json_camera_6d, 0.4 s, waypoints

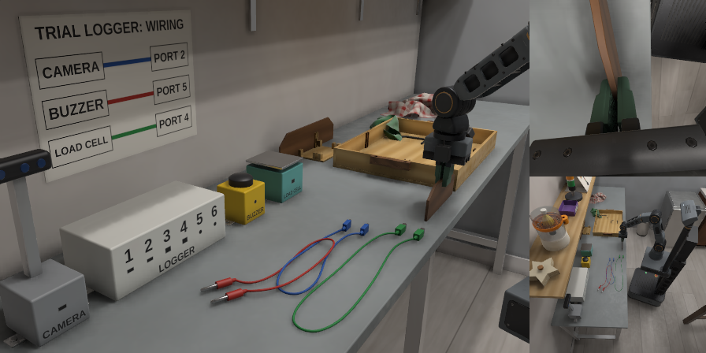R 424 7 1177, 0 94 35, 82 20 -54, 5. Base. Camera 481, 0 -94 -34
{"arm": {"position": [0.424, 0.007, 1.177], "rotation": [0.574, -0.284, 0.768, 0.819, 0.200, -0.538], "gripper": 0.005}, "base": [0.000, 0.000, 0.000]}

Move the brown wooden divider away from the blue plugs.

{"arm": {"position": [0.424, 0.010, 1.179], "rotation": [0.572, -0.282, 0.771, 0.821, 0.192, -0.538], "gripper": 0.030}, "base": [0.000, 0.000, 0.000]}
